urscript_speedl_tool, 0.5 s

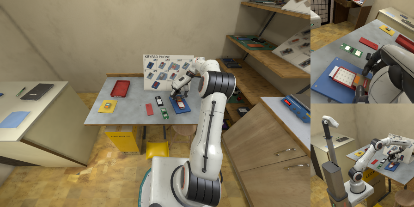R 190 611 574, 5 97 -22, -97 0 -22, 17, tips 24 40 155, 25 92 157, 9 64 89, -14 60 80, -31 60 72. Base. Head 3 49. Camera 650, 0 76 65, 100 0 0

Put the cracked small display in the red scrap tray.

speedl(in_tool([-0.038, 0.136, -0.055, -0.05, -0.01, 0.23]), a=5)
rq_move(252)
set_thumb([0.000, 0.000, 0.000])
set_index([0.000, 0.000, 0.000])
set_middle([0.000, 0.000, 0.000])
set_ring([0.000, 0.000, 0.000])
set_little([0.000, 0.000, 0.000])
set_base([0.000, 0.000, 0.000])
set_head([0.00, 0.00])
